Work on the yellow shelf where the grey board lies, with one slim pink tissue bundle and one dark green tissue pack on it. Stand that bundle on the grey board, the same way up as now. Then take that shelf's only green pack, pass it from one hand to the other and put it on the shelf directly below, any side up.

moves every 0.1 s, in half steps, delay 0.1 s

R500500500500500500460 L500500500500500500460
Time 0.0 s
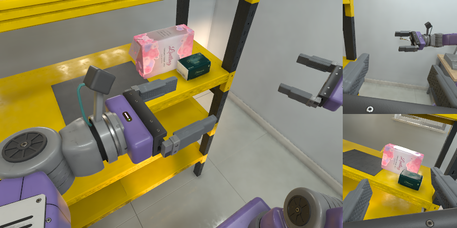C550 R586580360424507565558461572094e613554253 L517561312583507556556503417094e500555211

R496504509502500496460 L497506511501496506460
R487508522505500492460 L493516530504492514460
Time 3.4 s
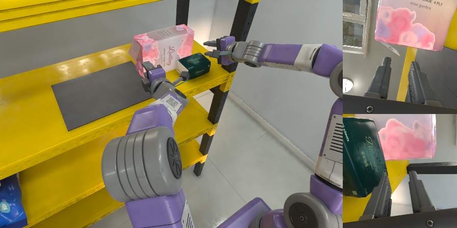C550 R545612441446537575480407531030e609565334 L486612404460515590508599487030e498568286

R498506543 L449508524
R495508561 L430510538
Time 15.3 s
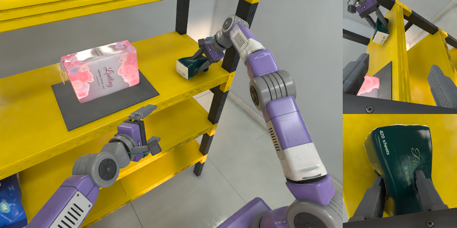C550 R538633440454586523453454575048e577591353 L497619345545535582511589456094e453591225

R499504498499500498490
R500504500499500498490
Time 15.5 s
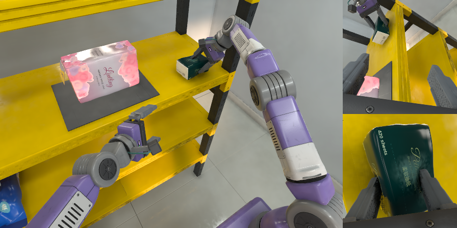C550 R538633440454586524453454575056e576591353 L497619345545535582511589456094e453591225

R501506502499500498490
R500504500499500498490
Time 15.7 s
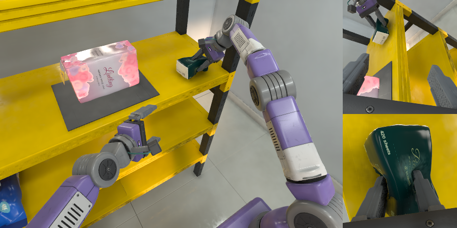C550 R538633440454586524453454575041e576591353 L497618345545535582511589456094e453591225

hold
hold
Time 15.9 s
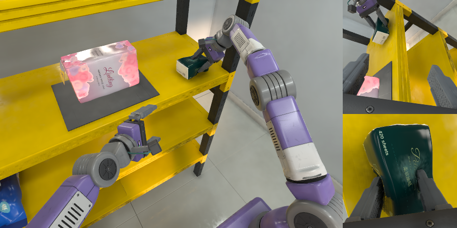C550 R538633440454586524453454575054e576591353 L497619345545535582511589456094e453591225

hold
hold
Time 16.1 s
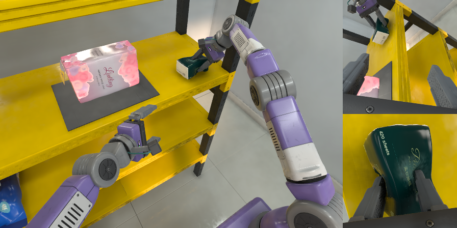C550 R538633440455586524453454575035e576591353 L497618345545535582511589456094e453591225

hold
R502502499
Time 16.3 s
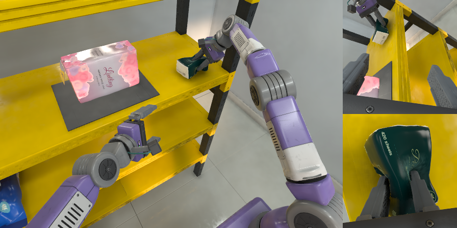C550 R538633440454586524453454575035e576591353 L497618345545535582511589456094e453591225

R507484489497500499495
R512464477
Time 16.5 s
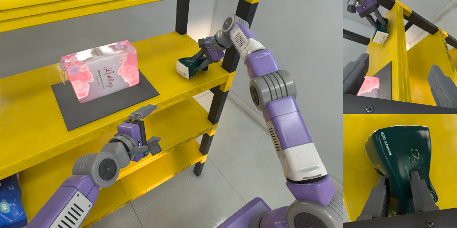C550 R538633440454586524453454575033e577589352 L497619345545535582511589456094e453591225

R515458456496502498500e493438458
R516466434493504497500
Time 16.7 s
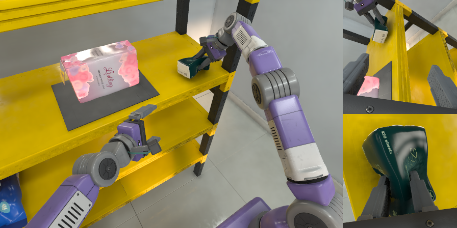C550 R540629437455586523453455576033e576582348 L497619345545536582511589455094e453591225

R516478411490506495500
R516492396488506491500
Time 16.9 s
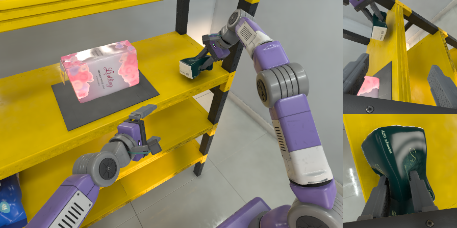C550 R541625429456587521454458578033e576573339 L497619345545535582511589456094e453591225

R516498392486506492500
R513500391486506492500 L504500502
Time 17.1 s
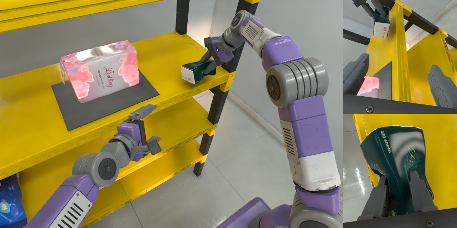C550 R543625417459589519454462581033e577564330 L497619345545535582511589456094e453591225

R502500391482508490500 L521504520496498498500
R487498393479510489500e496464432 L543508540494498494500
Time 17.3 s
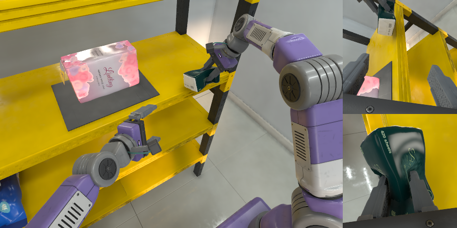C550 R544625405462591515456468584033e579559322 L498619346545536582511589455094e454589227

R471500398478512487500 L560510557493496492500
R460500403478512487500 L567512564492494491500
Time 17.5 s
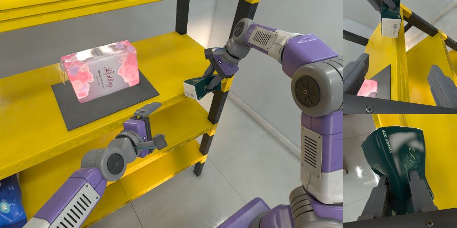C550 R542625394466594509458476588033e577555315 L504620351546536581514587453094e456584235

R462500415481510488500 L564510559493494492500
R468500433485508490500 L552506548496494493500
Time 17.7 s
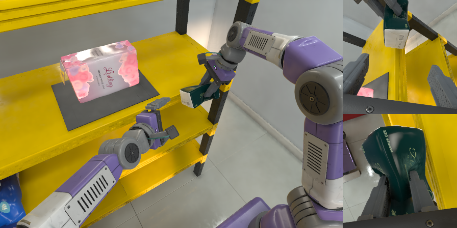C550 R537625383471596504461485591033e576554310 L511621358545537581518585451094e460579245

R481498460490506495500 L530504526497496495500
hold
